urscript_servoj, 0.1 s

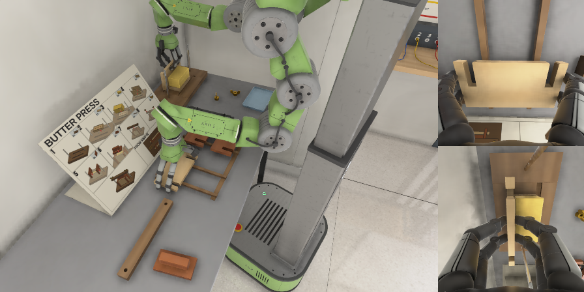R joints -17 48 15 31 141 115 -39, 652 -26 117, -1 -1 -100, -96 -29 1, 5, tips 18 -10 145, 18 11 146, -18 10 145, -18 -11 146. L joints 32 -31 29 105 47 -130 -62, 294 332 16, 0 0 -100, -24 97 0, 126, tips 18 88 138, 18 -90 136, -18 -90 136, -18 89 137. Torso joints 760. Base. Camera -200 742 819, 41 -54 -74, -79 -61 0
servoj([-0.2958, 0.8323, 0.2547, 0.5474, 2.4614, 2.0123, -0.6725]) # right
rq_move(245) # right
set_thumb([0.018, -0.010, 0.145]) # right
set_index([0.018, 0.011, 0.146]) # right
set_middle([-0.018, 0.010, 0.145]) # right
set_ring([-0.018, -0.011, 0.146]) # right
servoj([0.5619, -0.5378, 0.5063, 1.8363, 0.8148, -2.2625, -1.0747]) # left
rq_move(0) # left
set_thumb([0.018, 0.088, 0.138]) # left
set_index([0.018, -0.090, 0.136]) # left
set_middle([-0.018, -0.090, 0.136]) # left
set_ring([-0.018, 0.089, 0.137]) # left
set_torso([0.760])
set_base([0.000, 0.000, 0.0000])

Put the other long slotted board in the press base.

servoj([-0.2959, 0.8436, 0.2339, 0.5418, 2.4743, 1.9877, -0.6586]) # right
rq_move(255) # right
set_thumb([0.018, 0.018, 0.127]) # right
set_index([0.018, -0.032, 0.113]) # right
set_middle([-0.018, -0.030, 0.116]) # right
set_ring([-0.018, 0.028, 0.119]) # right
servoj([0.5624, -0.5371, 0.5050, 1.8352, 0.8136, -2.2604, -1.0763]) # left
set_thumb([0.018, 0.073, 0.144]) # left
set_index([0.018, -0.066, 0.146]) # left
set_middle([-0.018, -0.065, 0.146]) # left
set_ring([-0.018, 0.064, 0.146]) # left
